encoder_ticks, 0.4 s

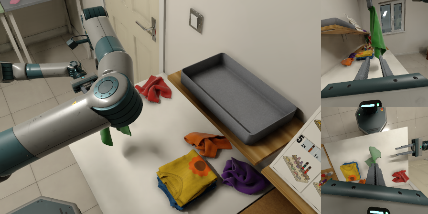R joints 111 22 -93 101 -70 91 -82, 552 -42 421, 0 0 -100, 33 95 0, 2. L joints 24 43 -36 90 135 -62 89, 556 140 179, 5 -100 -5, -100 -5 0, 36. Torso joints 781. Base. Camera 300 -798 1115, 37 58 -73, 84 -54 0
3314,2294,991,3197,1252,3087,1116,2,2321,2538,1643,3073,3590,1342,3065,36,781,0,0,2048

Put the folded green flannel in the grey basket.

3303,2295,1008,3200,1245,3100,938,0,2355,2518,1633,3023,3595,1286,3056,36,781,0,0,2048
